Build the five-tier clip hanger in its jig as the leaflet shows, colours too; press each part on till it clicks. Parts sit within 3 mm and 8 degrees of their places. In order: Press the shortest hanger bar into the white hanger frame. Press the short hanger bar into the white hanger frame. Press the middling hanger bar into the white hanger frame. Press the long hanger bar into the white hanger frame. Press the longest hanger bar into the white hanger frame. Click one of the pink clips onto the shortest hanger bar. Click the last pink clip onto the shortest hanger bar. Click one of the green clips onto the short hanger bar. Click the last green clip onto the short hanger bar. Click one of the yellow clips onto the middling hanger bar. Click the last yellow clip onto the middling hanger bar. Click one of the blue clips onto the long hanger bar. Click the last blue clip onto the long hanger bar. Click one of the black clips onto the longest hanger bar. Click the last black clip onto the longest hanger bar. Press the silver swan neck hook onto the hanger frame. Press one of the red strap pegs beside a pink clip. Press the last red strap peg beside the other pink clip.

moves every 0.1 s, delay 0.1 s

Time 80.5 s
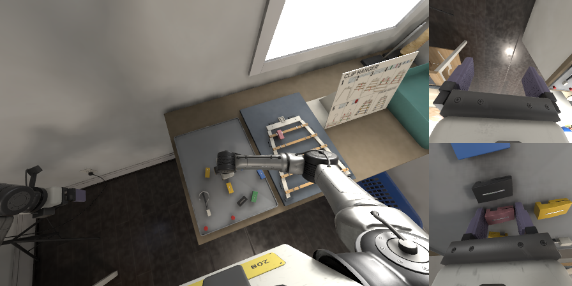C570 R513698286500600500535500406048e593637280 L372650250500600500595500532094e371602168 E482569

R500501500500501500490
R500501500500500500490
R500501500500500500490
hold
hold
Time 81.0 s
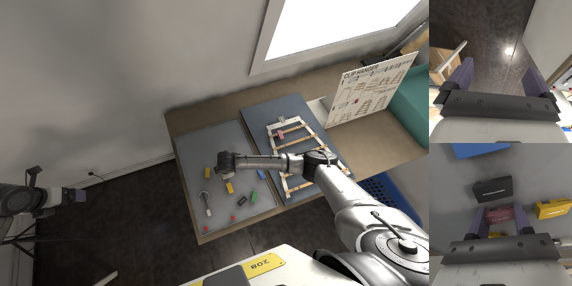C570 R512698287500600500534500406047e593637280 L372650250500600500595500532094e371602168 E482569

R501493500
R501484500
R504475503
R508472505
R518475510
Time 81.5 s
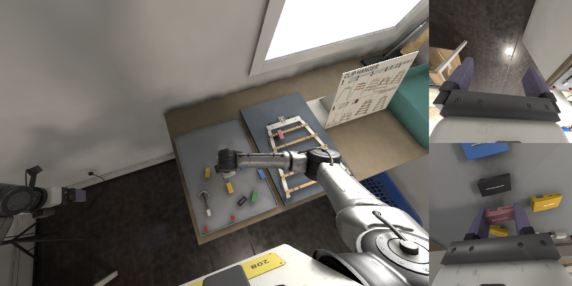C570 R514689287500600500534500406047e596634282 L372650250500600500595500532094e371602168 E482569

R529482516
R542490523
R552496529
R557499531
R558500532
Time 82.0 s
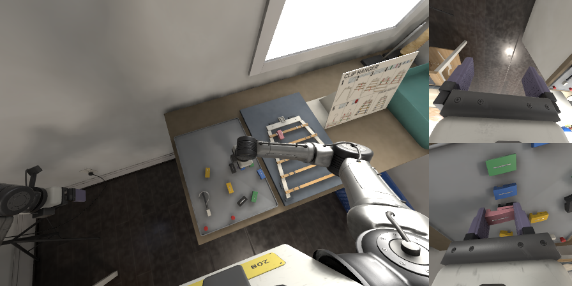C570 R536684300500600500534500406047e615622282 L372650250500600500595500532094e371602168 E482569

R557500531
R557500532
R557500531
R557500532
R558500531
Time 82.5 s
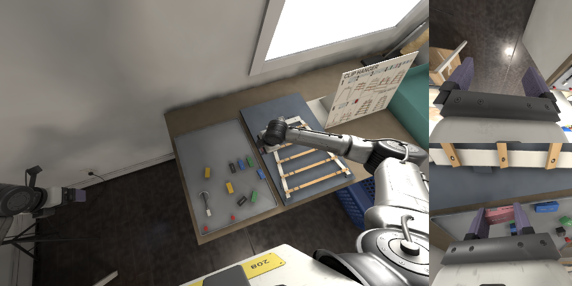C570 R569684318500600500534500406047e631608277 L372650250500600500595500532094e371602168 E482569

R558500531
R557500531501501500500
R557500532
R557500532
R556500531500500499500
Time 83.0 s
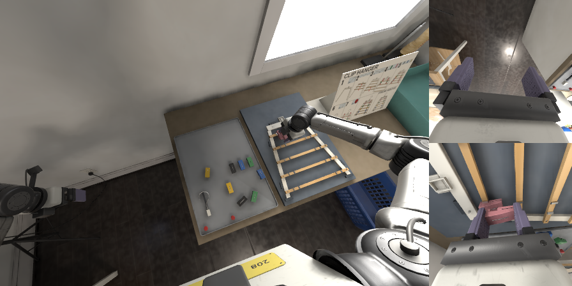C570 R596684333499600500533500406047e638599274 L372650250500600500595500532094e371602168 E482569

R551502528
R542504523
R529507516
R518510510
R508510505
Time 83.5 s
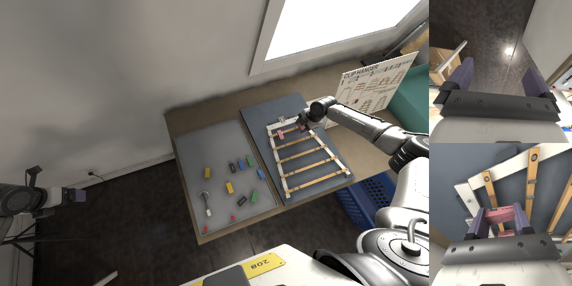C570 R615687344500600500533500406047e637600276 L372650250500600500595500532094e371602168 E482569

R502508502
R500505500
hold
hold
R499501500
hold
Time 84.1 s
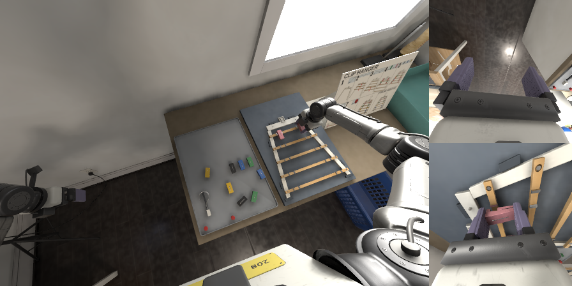C570 R616689344500600500533500406047e636602276 L372650250500600500595500532094e371602168 E482569

hold
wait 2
R500501499
R500504499
R500506500
R500507500e497501503
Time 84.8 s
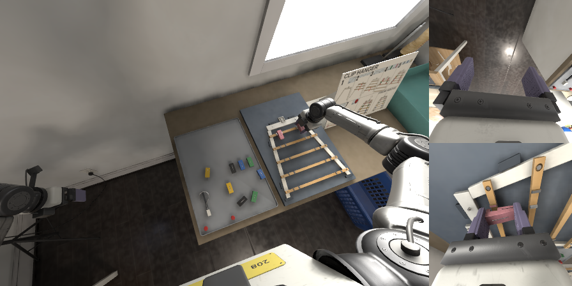C570 R616690344500600500533500406047e635603276 L372650250500600500595500532094e371602168 E482569

R500507500
R500507500
R500508499
R500510499
R500512499
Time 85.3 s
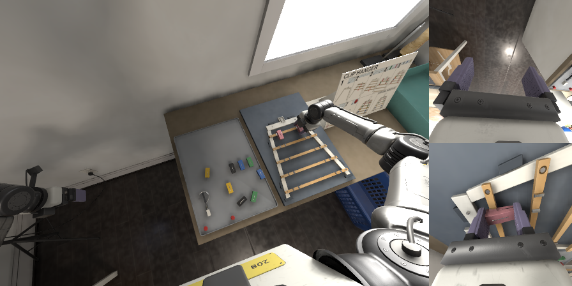C570 R616693344500600500533500406047e634603277 L372650250500600500595500532094e371602168 E482569

R500512499
hold
hold
R500505499
R500500499
R499498500
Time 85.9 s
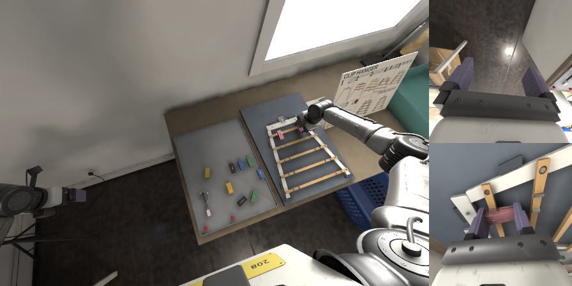C570 R616693344500600500533500406047e634603277 L372650250500600500595500532094e371603168 E482569

hold
R499498500
hold
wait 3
R500500500500500501507
R500501500500500501510
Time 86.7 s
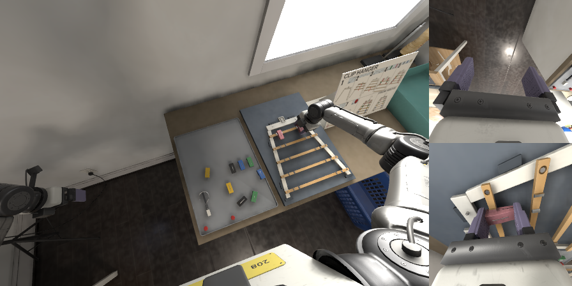C570 R616692344500600500533500406047e634603277 L372650250500600500595500532094e371602168 E482569

R500501500501500501509
hold
R500500499500500500500
hold
R500501500
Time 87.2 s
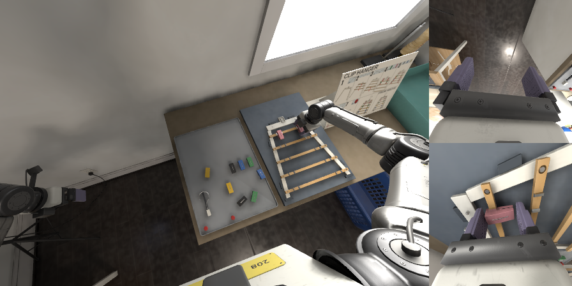C570 R616692344500600500533500406056e635603277 L372650250500600500595500532094e371602168 E482569

hold
hold
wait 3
R500492500
R499485499
R493483496
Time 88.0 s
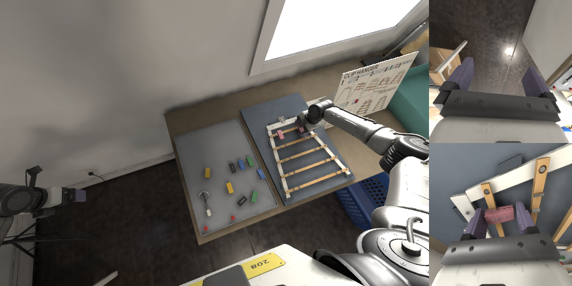C570 R616690344500600500533500406056e636601276 L372650250500600500595500532094e371602168 E482569

R485486490500500500504
R472491482
R461496474
R452499469
R447501466
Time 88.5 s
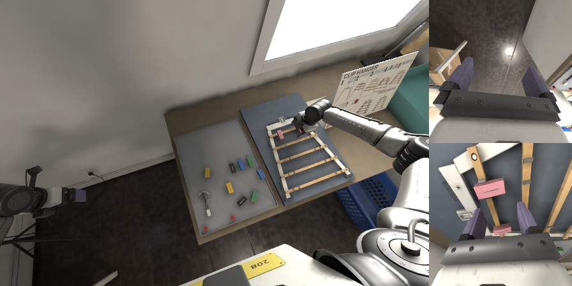C570 R603685335500600501533500406060e639599274 L372650250500600500595500532094e371602168 E482569

R445501465
R445501465
R446501466
R446502466e486517507
R446502465
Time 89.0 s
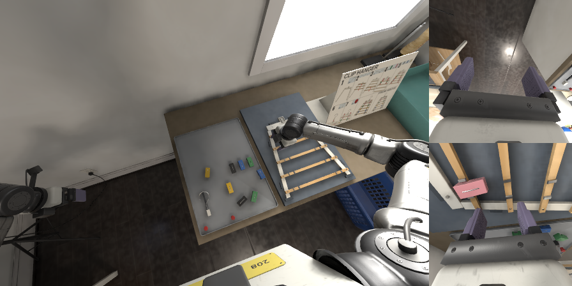C570 R575686317500600501533501406060e635606275 L372650250500600500595500532094e371602168 E482569

R447501466
R451503468
R458506472
R469510480
R481511487
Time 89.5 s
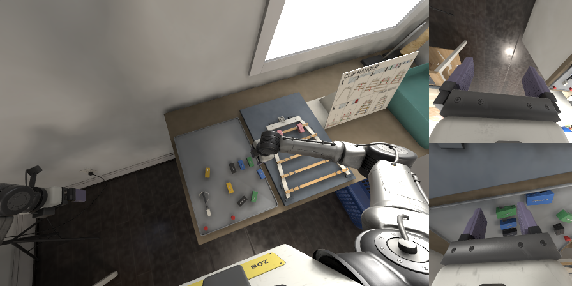C570 R550688301500600500533500406060e624618278 L372650250500600500595500532094e371602168 E482569

R491511494
R498508498
R500505500
R500503501
hold
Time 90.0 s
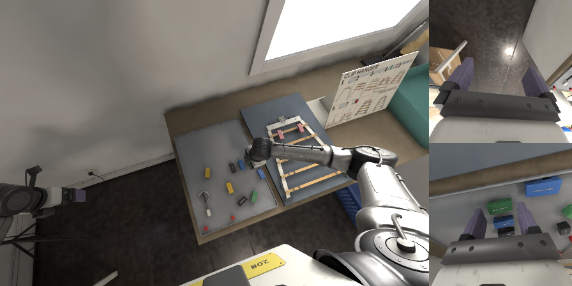C570 R546692298500600500533500406060e621621277 L372650250500600500595500532094e371602168 E482569

hold
hold
R500505500
R500510500
R500513499
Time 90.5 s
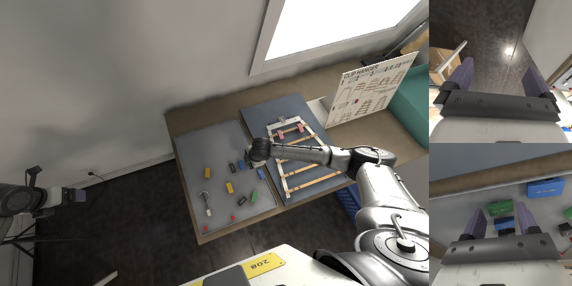C570 R546694299500600500533500406060e621621277 L372650250500600500595500532094e371602168 E482569

R500512500500500500487
R500509500
R500505500
R500502500
R500501500
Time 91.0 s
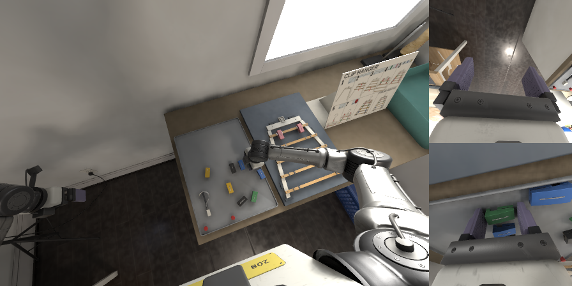C570 R546698298500600500533500406051e620623276 L372650250500600500595500532094e371602168 E482569

R500500500500500500484
hold
hold
hold
R500492500
R501484501
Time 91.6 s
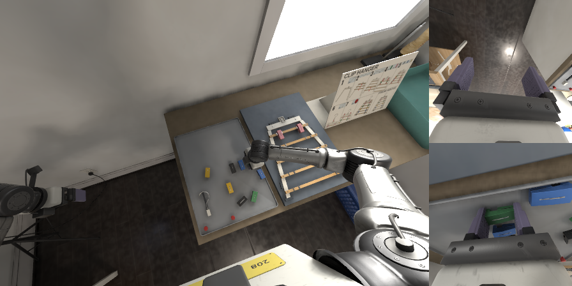C570 R546696298500600500533500406047e620623276 L372650250500600500595500532094e371602168 E482569

R503476502
R508473503
R518476507
R529482512
R543489518
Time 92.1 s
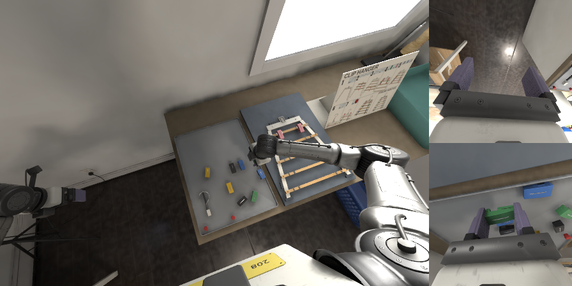C570 R555685302500600500533500406047e627614277 L372650250500600500595500532094e371602168 E482569

R553494521
R559499523
R558501523
R551503521
R543505517
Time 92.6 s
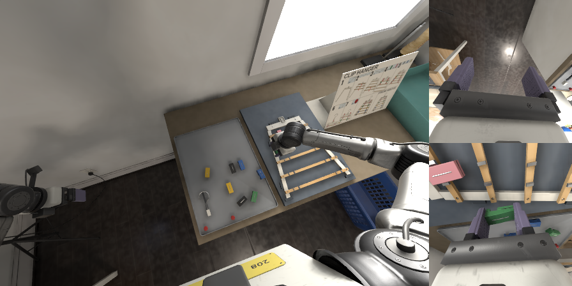C570 R581684313500600500533500406047e640600271 L372650250500600500595500532094e371602168 E482569

R529507512
R518509507
R507509503
R502507501
R500504500
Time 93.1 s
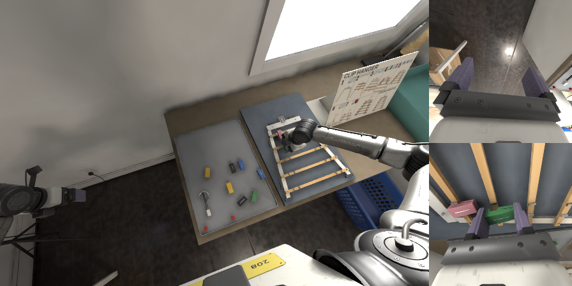C570 R590689316500600500533500406047e642598270 L372650250500600500595500532094e371602168 E482569

R500503500
hold
hold
hold
R499501500
R499502500
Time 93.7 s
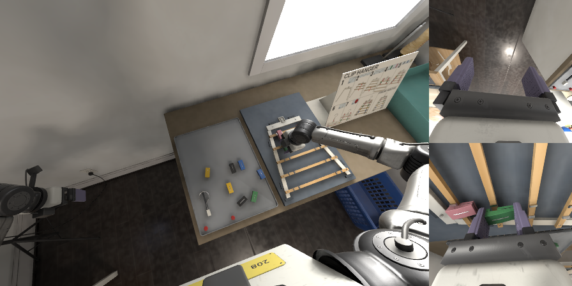C570 R590689316500600500533500406047e641599270 L372650250500600500595500532094e371602168 E482569

R499504500
R500505499
R500506499
R500507500
R500508500
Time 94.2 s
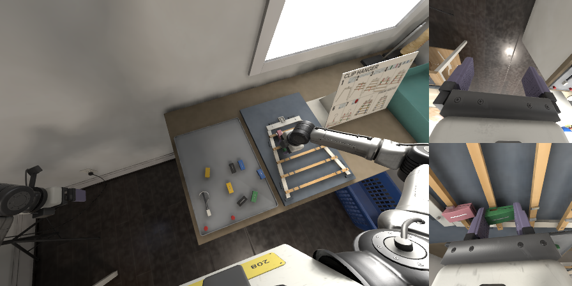C570 R590692316500600500533500406047e640601270 L372650250500600500595500532094e371602168 E482569

R500508500
R500510499
R500512499
R500512500
hold
hold
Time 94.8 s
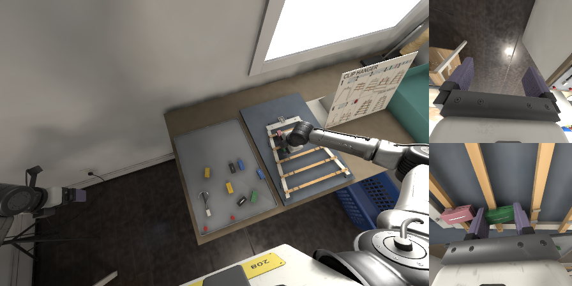C570 R590693316500600500533501406047e640601270 L372651250500600500595500532094e371602168 E482569

R500506500
R500500500
R500499500
R500498500
hold
hold
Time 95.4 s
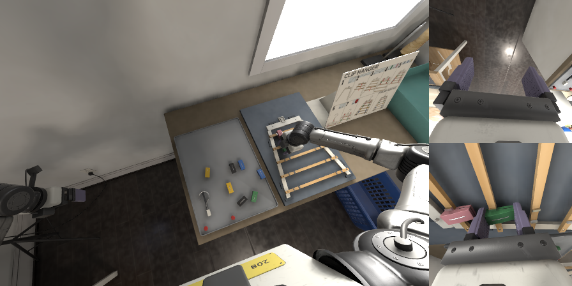C570 R590692316500600500533500406047e640601270 L372650250500600500595500532094e371602168 E482569

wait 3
R500500500500500500507
R500501500500500500510
R500501500500500500509
hold
hold
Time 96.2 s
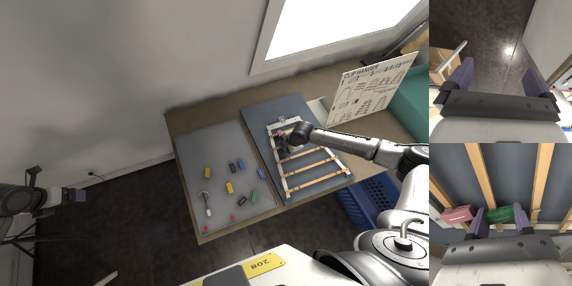C570 R590693316500600500533500406048e640601270 L372650250500600500595500532094e371602168 E482569

hold
hold
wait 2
R500493500
R499486499
R495482493500502499500
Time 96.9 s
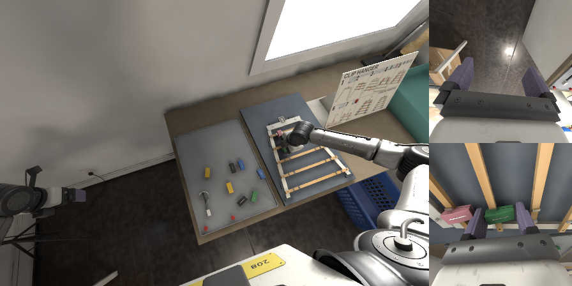C570 R590690316500600500533500406056e641599270 L372650250500600500595500532094e371602168 E482569

R488485484500505500504
R479491471500508500500
R472497460500512500500
R465500451499514500500
R462501447499515500500e495515498
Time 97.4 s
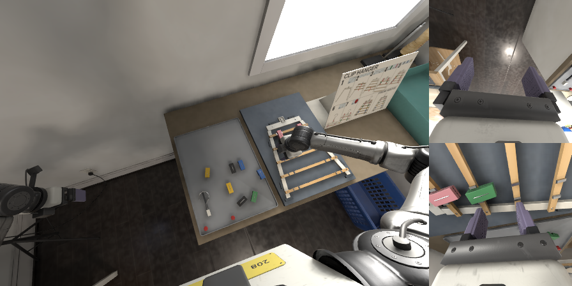C570 R580685303500600501520500402059e642600268 L372650250500600500595500532094e371602168 E482569

R461501446500515500500
R461501447500516500500
R462502446500516500500
R462502447500516501500
R464503450499514501500
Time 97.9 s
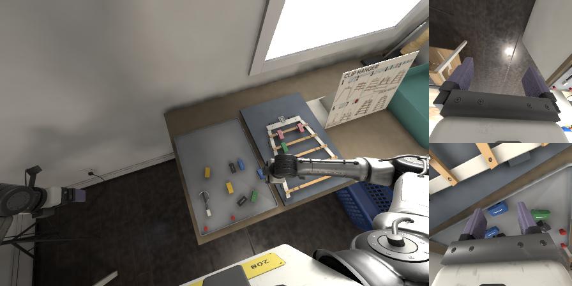C570 R561686275500600501492501400060e636614265 L372650250500600500595500532094e371602168 E482569

R469506456499513500500
R477509468500510500500
R485511479500506500500
R493511490
R498509497
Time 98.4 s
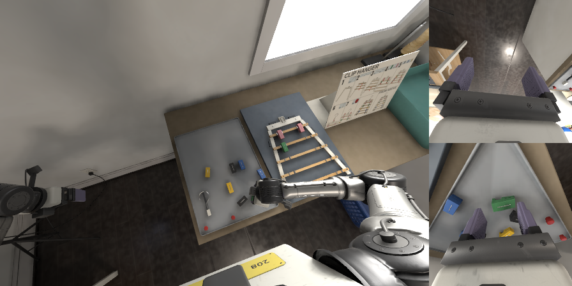C570 R548690257500600500474500403060e628628259 L372650250500600500595500532094e371602168 E482569

R500506500500500500500
R500503500
hold
hold
hold
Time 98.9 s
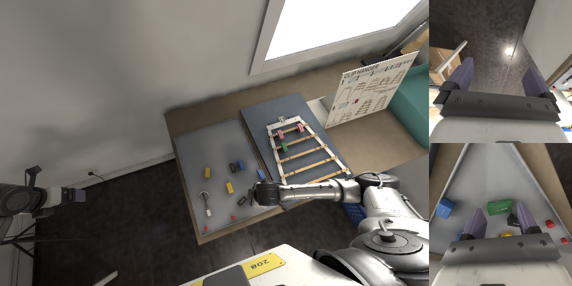C570 R548692257500600500474500403060e628628258 L372650250500600500595500532094e371602168 E482569

R500505500500501500500
R500510500
R500513500500501500500
R500512500500501500487
R500509500
R500506500
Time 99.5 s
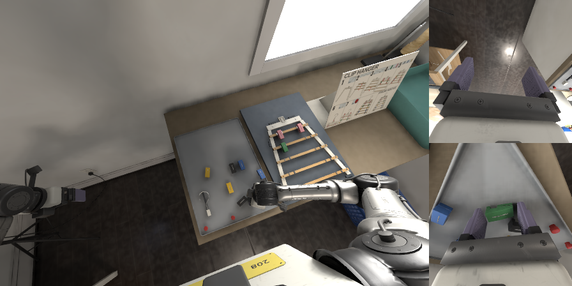C570 R548697257500600500473500404060e627630257 L372650250500600500595500532094e371602168 E482569

hold
hold
R500500500500500500490
R500500500500500500490
R500500500500500500490
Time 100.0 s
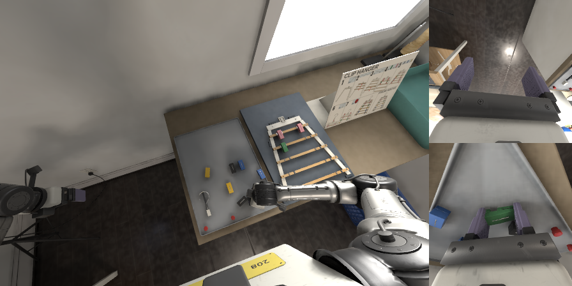C570 R548698257500600500473500404047e627630257 L372650250500600500595500532094e371602168 E482569

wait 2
R500492500
R500483501
R503476503500499500500
R508473507500498500500
R516476515500496500500
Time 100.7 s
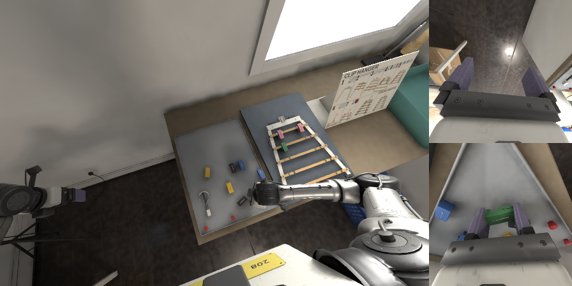C570 R549689258500600500474500403047e629626259 L372650250500600500595500532094e371602168 E482569

R525482523500494500500
R536490533500492500500
R544495540500490500500
R549499545500490500500
R549500545500490500500
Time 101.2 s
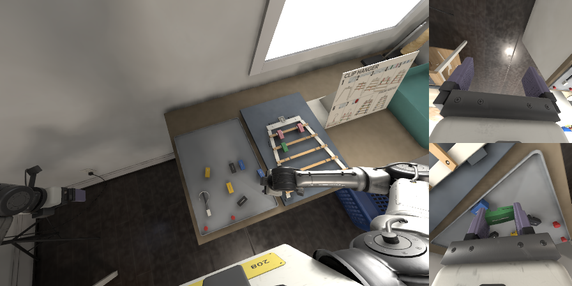C570 R568684275500600500489500401047e642606263 L372650250500600500595500532094e371602168 E482569

R548500544500489500500
R548499544500489500500
R549500545500489500500
R549500545501489500500
R549500545501489500500
